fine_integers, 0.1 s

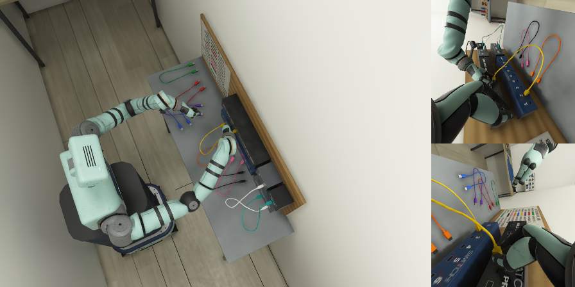R 690 6 1091, 56 3 -83, 2 100 5, 2, tips 16 30 104, 14 51 105, 6 38 52. L 573 179 1109, 66 25 -71, -35 94 0, 0, tips 12 -32 104, 13 -47 105, 5 -36 62. Base. Camera 323 -503 2576, 17 31 -94, 90 -43 2
68969,580,109096,469,25487,603,161,1563,2997,10399,1398,5071,10503,567,3764,5230,57320,17878,110880,-4233,23261,1700,0,1249,-3176,10432,1350,-4676,10535,547,-3634,6232,0,0,0

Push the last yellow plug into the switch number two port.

69090,586,109102,504,25477,619,0,1565,2893,10400,1418,5183,10508,566,3771,5230,57378,17887,110846,-4216,23269,1699,0,1296,-3143,10449,1397,-4712,10592,468,-3634,6287,-21,1,-1
